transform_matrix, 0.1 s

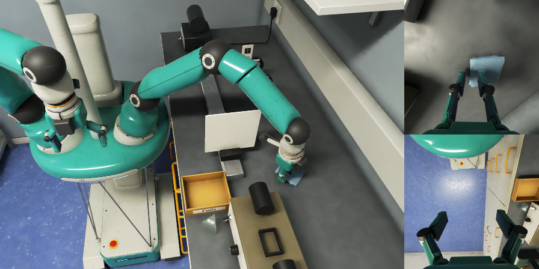R 368 51 269, 0 0 -100, 0 100 0, 96. L 375 620 37, -10 13 -99, -56 81 17, 27. Camera 872 263 823, -66 11 -74, 16 99 1
right matrix: -1.000 0.000 -0.001 0.368 0.000 1.000 0.000 0.051 0.001 0.000 -1.000 0.269; gripper: 0.096
left matrix: -0.820 -0.564 -0.097 0.375 -0.573 0.809 0.134 0.620 0.003 0.166 -0.986 0.037; gripper: 0.027

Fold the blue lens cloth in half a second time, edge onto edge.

right matrix: -1.000 0.000 0.000 0.368 0.000 1.000 0.000 0.051 0.000 0.000 -1.000 0.269
left matrix: -0.820 -0.572 -0.035 0.378 -0.573 0.818 0.049 0.624 0.000 0.060 -0.998 0.055; gripper: 0.030
